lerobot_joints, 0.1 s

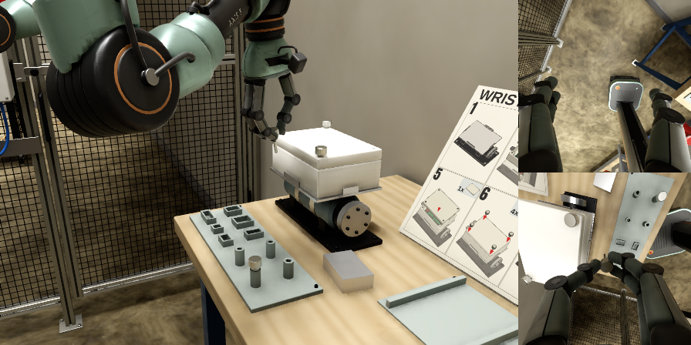R joints -2 13 120 12 -110 -157, 414 -285 203, 13 -2 -99, -95 28 -13, 9, tips 0 -13 145, 12 12 146, -12 14 147. L joints 28 9 87 9 -115 89, 546 297 242, 0 0 -100, 0 -100 0, 126, tips 0 75 145, 12 -74 147, -12 -74 147. Torso joints 932. Base. Camera -179 -666 384, 77 54 -34, 57 -82 -1
{"right_j1.pos": -2.1, "right_j2.pos": 12.8, "right_j3.pos": 119.7, "right_j4.pos": 12.2, "right_j5.pos": -109.5, "right_j6.pos": -157.2, "right_grip.pos": 7, "right_thumb_x.pos": 0.0, "right_thumb_y.pos": -13.3, "right_thumb_z.pos": 144.7, "right_index_x.pos": 11.5, "right_index_y.pos": 12.4, "right_index_z.pos": 146.0, "right_middle_x.pos": -11.5, "right_middle_y.pos": 13.8, "right_middle_z.pos": 147.2, "left_j1.pos": 28.3, "left_j2.pos": 9.4, "left_j3.pos": 87.1, "left_j4.pos": 9.1, "left_j5.pos": -115.3, "left_j6.pos": 89.5, "left_grip.pos": 100, "left_thumb_x.pos": 0.0, "left_thumb_y.pos": 75.1, "left_thumb_z.pos": 145.4, "left_index_x.pos": 11.5, "left_index_y.pos": -74.1, "left_index_z.pos": 146.5, "left_middle_x.pos": -11.5, "left_middle_y.pos": -74.1, "left_middle_z.pos": 146.5, "t1.pos": 932.0, "forward.pos": 0.0, "left.pos": 0.0, "turn_left.pos": 0.0}

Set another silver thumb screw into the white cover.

{"right_j1.pos": 4.3, "right_j2.pos": 6.0, "right_j3.pos": 114.8, "right_j4.pos": 5.3, "right_j5.pos": -112.5, "right_j6.pos": -161.2, "right_grip.pos": 0, "right_thumb_x.pos": 0.0, "right_thumb_y.pos": -3.3, "right_thumb_z.pos": 140.3, "right_index_x.pos": 11.5, "right_index_y.pos": 6.2, "right_index_z.pos": 143.8, "right_middle_x.pos": -11.5, "right_middle_y.pos": 3.6, "right_middle_z.pos": 142.8, "left_j1.pos": 28.3, "left_j2.pos": 9.4, "left_j3.pos": 87.1, "left_j4.pos": 9.2, "left_j5.pos": -115.3, "left_j6.pos": 89.5, "left_grip.pos": 100, "left_thumb_x.pos": 0.0, "left_thumb_y.pos": 75.2, "left_thumb_z.pos": 145.4, "left_index_x.pos": 11.5, "left_index_y.pos": -74.1, "left_index_z.pos": 146.5, "left_middle_x.pos": -11.5, "left_middle_y.pos": -74.1, "left_middle_z.pos": 146.5, "t1.pos": 932.0, "forward.pos": 0.1, "left.pos": 0.1, "turn_left.pos": 0.0}
